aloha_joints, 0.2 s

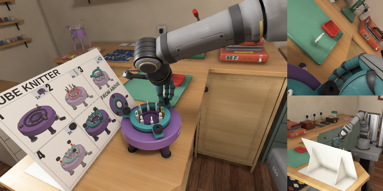R joints 4 28 -4 80 -34 82 109, 492 -159 122, 0 0 -100, -32 -95 0, 29, tips 13 18 104, 18 60 106, 3 60 105. Torso joints 538. Base. Camera 439 299 425, 23 -82 -52, -97 -20 -11
[0.064, 0.488, -0.079, 1.402, -0.602, 1.426, 1.908, 0.37, 0.013, 0.018, 0.104, 0.018, 0.060, 0.106, 0.003, 0.060, 0.105, 0.538, 0.000, 0.000, 0.000]

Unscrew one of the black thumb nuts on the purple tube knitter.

[0.064, 0.488, -0.078, 1.402, -0.602, 1.425, 1.907, 0.26, 0.013, 0.022, 0.104, 0.018, 0.053, 0.106, 0.003, 0.055, 0.105, 0.538, 0.000, 0.000, 0.000]
